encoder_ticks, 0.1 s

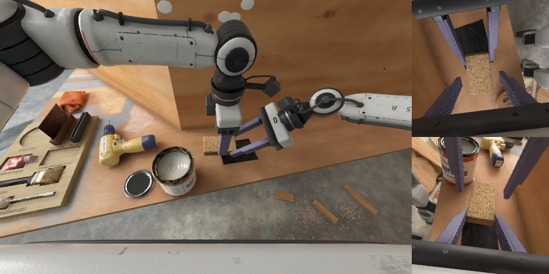R joints 99 59 -115 113 -51 40 -66, 419 -94 981, 3 73 -69, 99 5 9, 61. L joints 104 6 -95 94 99 -84 0, 412 -47 1024, 9 -1 -100, -99 -4 -9, 87. Torso joints 402. Base. Head 0 51. Camera 145 0 1364, 62 0 -78, 0 -100 0
3179,2722,745,3333,1466,2498,1293,61,3235,2119,963,3119,3170,1090,2043,87,402,0,0,2048,2048,2634

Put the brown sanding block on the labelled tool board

3179,2724,745,3333,1466,2498,1292,51,3206,2124,943,3124,3139,1116,2048,87,402,0,0,2048,2048,2633
